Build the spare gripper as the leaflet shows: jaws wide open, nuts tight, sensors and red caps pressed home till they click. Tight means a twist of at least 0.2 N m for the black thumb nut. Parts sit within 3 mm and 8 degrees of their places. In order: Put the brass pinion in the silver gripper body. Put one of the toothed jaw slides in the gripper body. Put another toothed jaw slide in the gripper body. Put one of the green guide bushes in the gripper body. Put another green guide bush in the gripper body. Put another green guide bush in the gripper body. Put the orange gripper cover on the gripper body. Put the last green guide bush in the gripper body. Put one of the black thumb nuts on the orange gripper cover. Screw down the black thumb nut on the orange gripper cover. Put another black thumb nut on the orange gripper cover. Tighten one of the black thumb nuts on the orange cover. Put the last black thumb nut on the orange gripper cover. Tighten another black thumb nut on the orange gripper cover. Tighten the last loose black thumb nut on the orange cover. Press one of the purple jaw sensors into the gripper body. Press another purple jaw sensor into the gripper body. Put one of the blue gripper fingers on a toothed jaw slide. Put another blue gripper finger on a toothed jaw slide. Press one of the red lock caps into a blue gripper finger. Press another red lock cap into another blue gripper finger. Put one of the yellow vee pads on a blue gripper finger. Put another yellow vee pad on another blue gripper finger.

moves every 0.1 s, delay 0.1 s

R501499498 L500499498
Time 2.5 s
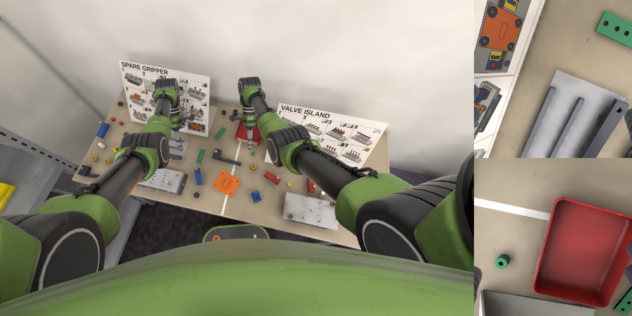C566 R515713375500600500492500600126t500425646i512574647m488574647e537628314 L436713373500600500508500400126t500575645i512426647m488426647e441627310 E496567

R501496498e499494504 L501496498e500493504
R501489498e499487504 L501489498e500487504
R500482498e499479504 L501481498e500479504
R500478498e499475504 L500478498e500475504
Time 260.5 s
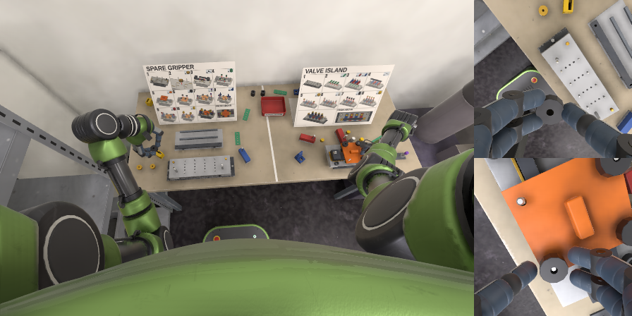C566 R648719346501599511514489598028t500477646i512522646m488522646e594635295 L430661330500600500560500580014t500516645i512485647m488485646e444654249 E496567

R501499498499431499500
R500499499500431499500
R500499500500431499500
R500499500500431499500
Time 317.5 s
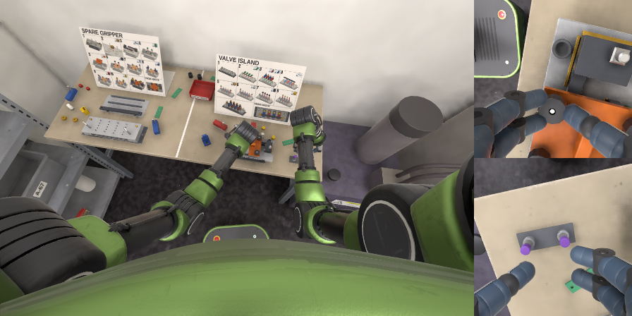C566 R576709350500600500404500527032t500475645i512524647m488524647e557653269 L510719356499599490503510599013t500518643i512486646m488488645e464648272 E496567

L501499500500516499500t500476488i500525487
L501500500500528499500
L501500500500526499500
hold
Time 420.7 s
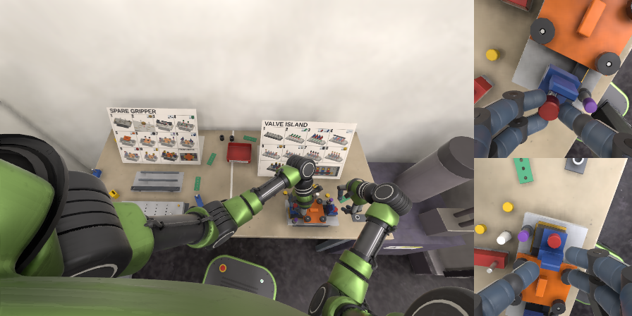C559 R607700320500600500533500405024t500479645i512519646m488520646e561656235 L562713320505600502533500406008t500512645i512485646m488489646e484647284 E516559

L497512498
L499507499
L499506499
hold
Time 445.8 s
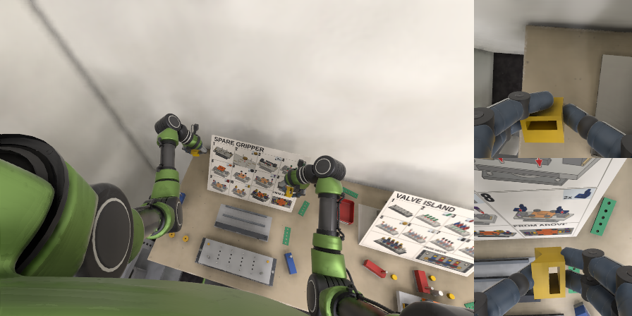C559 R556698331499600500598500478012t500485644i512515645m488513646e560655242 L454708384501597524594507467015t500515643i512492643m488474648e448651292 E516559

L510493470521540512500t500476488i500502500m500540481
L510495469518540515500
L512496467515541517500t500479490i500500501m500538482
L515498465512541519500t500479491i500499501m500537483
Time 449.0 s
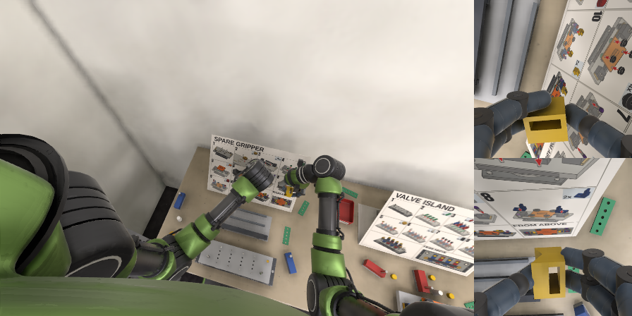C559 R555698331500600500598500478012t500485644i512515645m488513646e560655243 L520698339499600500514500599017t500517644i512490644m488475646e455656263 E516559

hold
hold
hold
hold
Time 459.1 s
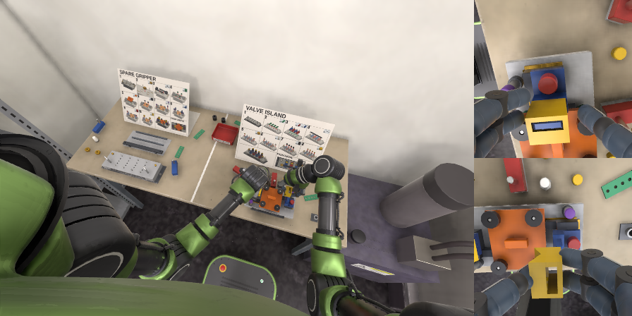C559 R555699331500600500598500478012t500484645i512513645m488512645e560655243 L523713339499600497548503588044t500531646i512470647m488469646e455656264 E516559

hold
hold
L500484499
L500469499
L500461499502501499500
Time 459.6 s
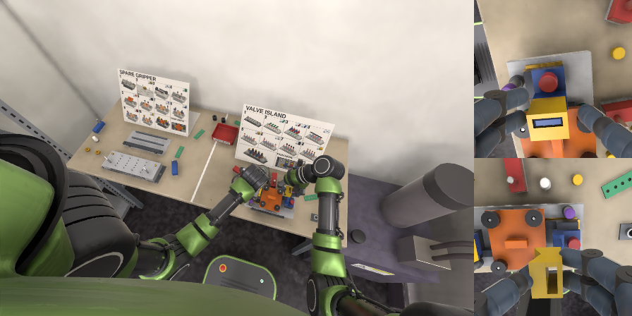C559 R555699331500600500598500478012t500484645i512513645m488512645e560655243 L524711339499600497548503588044t500531646i512470647m488469646e455656264 E516559

L499465498503501499500
L499478498
L499489499
hold
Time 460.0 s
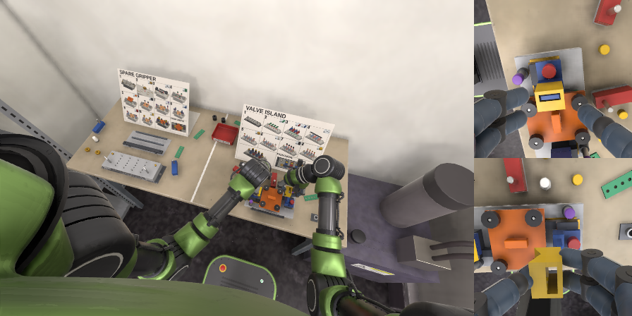C559 R555699331500600500598500478012t500484645i512513645m488512645e560655243 L524700339500600500548500587044t500531646i512470647m488469646e455656263 E516559

hold
hold
R501506497
R503512495500499501500
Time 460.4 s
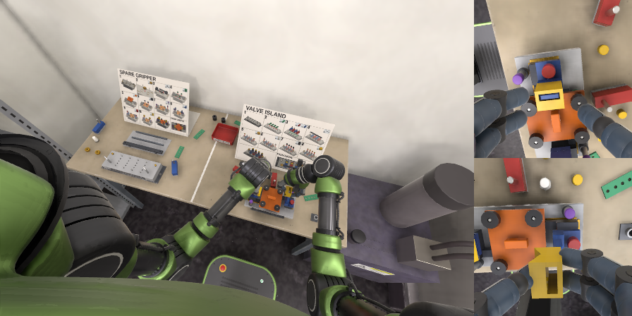C559 R555699331500600500598500478012t500484645i512513645m488512645e560655243 L523700339500600500548500587044t500531646i512470647m488469646e455656263 E516559

R504517493
R504517493500499501500
R503513495
R502508497
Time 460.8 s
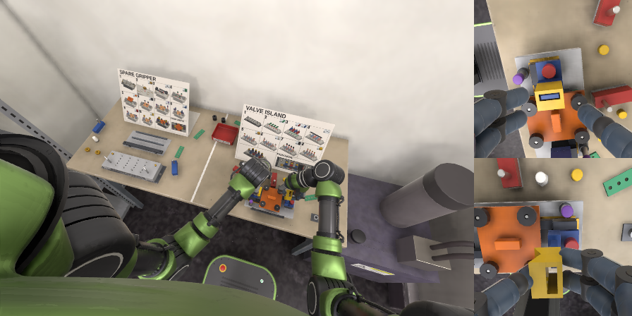C559 R557704329499600499598501479012t500484645i512513645m488512645e560656241 L523700340500600500548500587044t500531646i512470647m488469646e455656263 E516559

R500506499t500527486i500478489m500475486
R499506499
R499504499
hold
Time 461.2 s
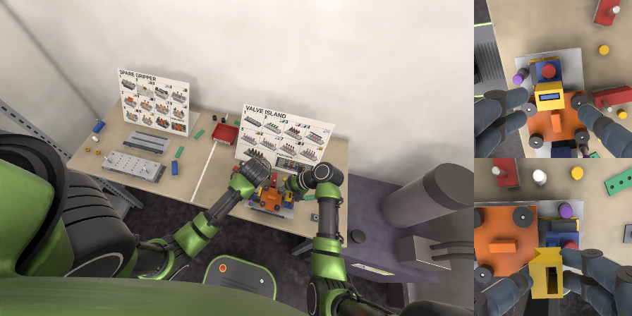C559 R557707329498600499598501479012t500484645i512513645m488512645e560656241 L523700339500600500548500587044t500531646i512470647m488469646e455656263 E516559

hold
hold
R500505499
R500510499
R500514499
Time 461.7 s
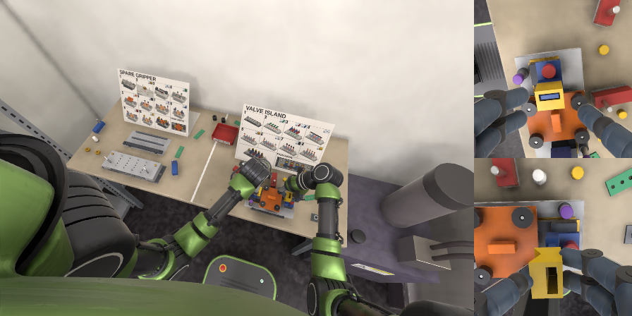C559 R557708329498600500598501479012t500484645i512513645m488512645e560656241 L523700340500600500548500587044t500531646i512470647m488469646e455656263 E516559

R500514499
R500511499
R501507499t500521491i500483493m500481491
Rt500507498i500494498m500493498
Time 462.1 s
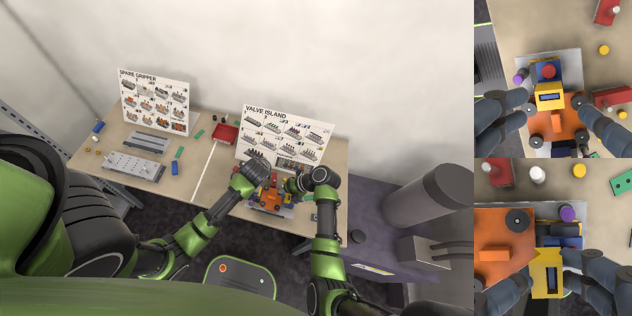C559 R557713329498600499598501479012t500484645i512513645m488512645e560656241 L523700339500600500548500587044t500531646i512470647m488469646e455656263 E516559

Rt500499500i500501500m500501500
Rt500498500i500502500m500502500
Rt500497500i500503500m500503500
Rt500497500i500504500m500504500
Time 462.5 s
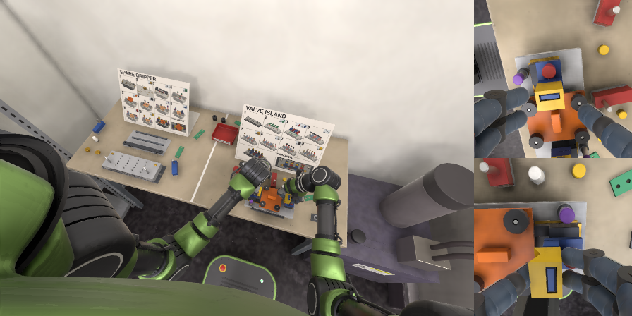C559 R557713329498600500598501479017t500481645i512516645m488514646e560656241 L524700340500600500548500587044t500531646i512470647m488469646e455656263 E516559

Rt500494499i500507500m500509500
Rt500494500i500507501
Rt500496500
Rm500503501
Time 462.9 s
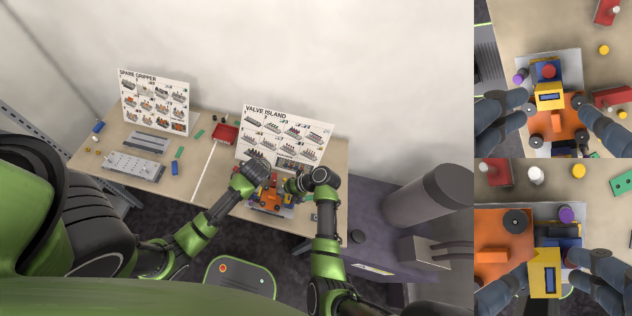C559 R557713329498600500598501479030t500475645i512522646m488522646e560656241 L523700340500600500548500587044t500531646i512470647m488469646e455656263 E516559

hold
R500500499i500501500
Rm500501500
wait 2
R498499499t500496500i500505500m500505500
R496496500
R497483500
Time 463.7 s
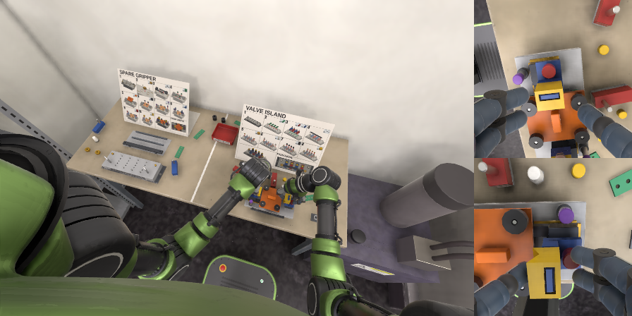C559 R557713329498600500598501479034t500474645i512525646m488525647e560656241 L523700340500600500548500587044t500531646i512470647m488469646e455656263 E516559

R499469501t500496500i500504500m500504500
R501455505t500496500i500504500m500504500
R502447509t500496500i500504500m500504500
R503442513t500495500i500505500m500504500
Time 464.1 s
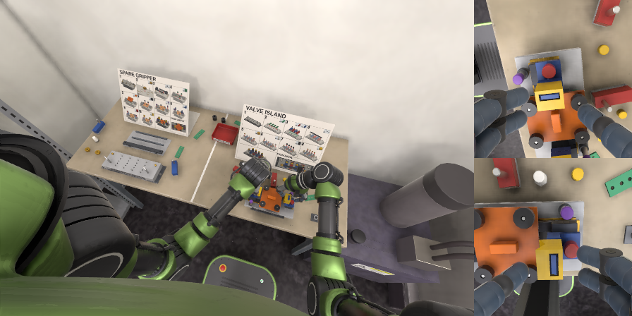C559 R557705330499600500598501479045t500469645i512530646m488531647e560656241 L523700340500600500548500587044t500531646i512470647m488469646e455656263 E516559

R504442514
R504447513500500499500
R503456510
R501472505m500501500
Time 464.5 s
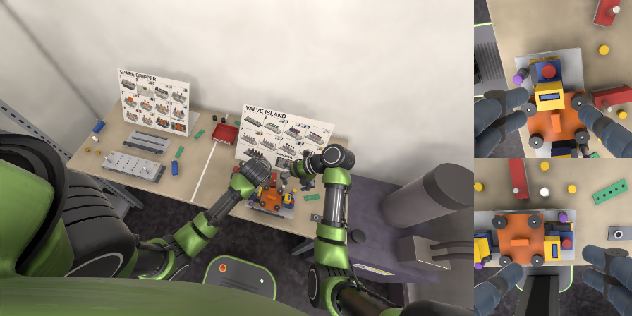C559 R558685335499600500598501479053t500464645i512535646m488534647e562654250 L523700339500600500548500587044t500531646i512470647m488469646e455656263 E516559

hold
hold
hold
hold
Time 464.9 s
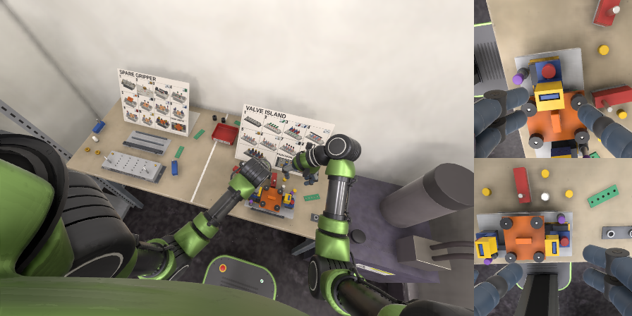C559 R559678336499600500598501479054t500464645i512535646m488535647e562653253 L523700339500600500548500587044t500531646i512470647m488469646e455656263 E516559

L489487495t500502500i500498500m500499500
L479474490t500503500i500496500m500497500
L471464487
L469462485t500503500i500496500m500496500
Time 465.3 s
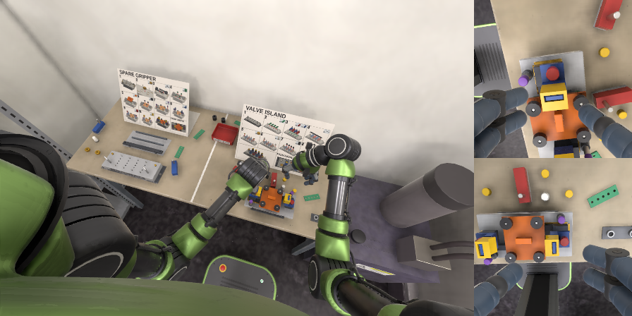C559 R559678336499600500598501479054t500464645i512535646m488535647e562653253 L520696338500600500548500587046t500533646i512469647m488469646e453656261 E516559

L468461486t500503500
L470464487
R500499500 L479475491
L490487495
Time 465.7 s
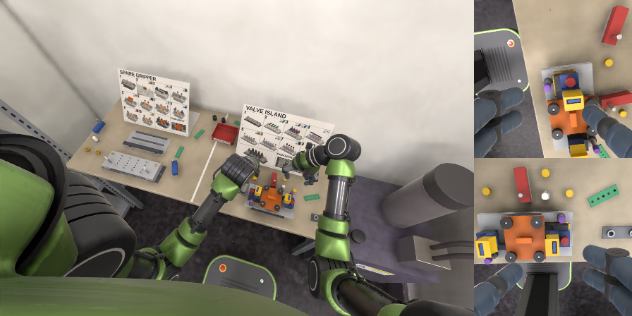C559 R559678336499600500598501479054t500464645i512535646m488535647e563653253 L510683334501600500548500587053t500536646i512466647m488465646e448656256 E516559

hold
hold
hold
hold
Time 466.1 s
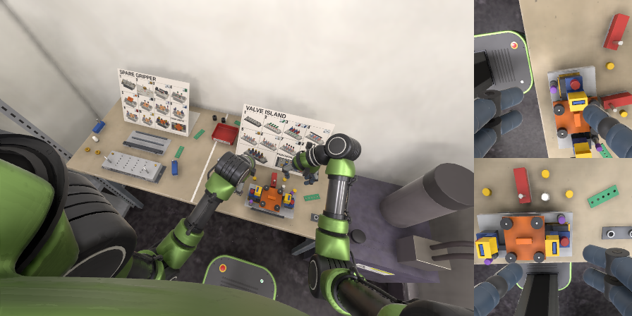C559 R559678337499600500598501479054t500464645i512535646m488535647e562653254 L507680333500600500548500587054t500536646i512465647m488465646e448656255 E516559

hold
hold
hold
hold
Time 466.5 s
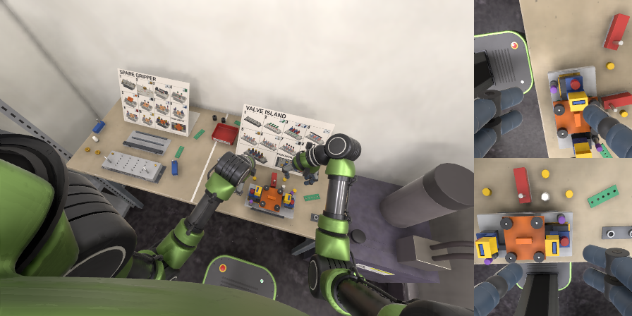C559 R559678337499600500598501479054t500464645i512535646m488535647e562653254 L507680332500600500548500587054t500536646i512465647m488465646e448656255 E516559

hold
hold
hold
hold
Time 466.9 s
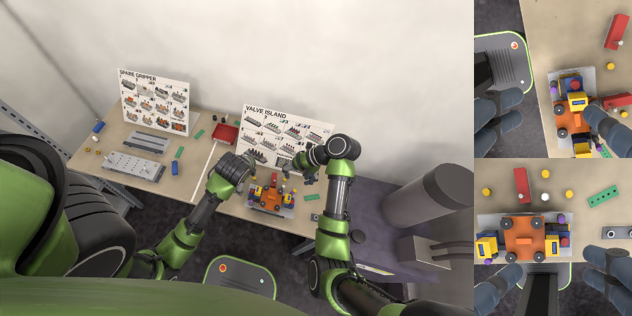C559 R559678337499600500598501479054t500464645i512535646m488535647e562653253 L507680333500600500548500587054t500536646i512465647m488465646e448656255 E516559

done
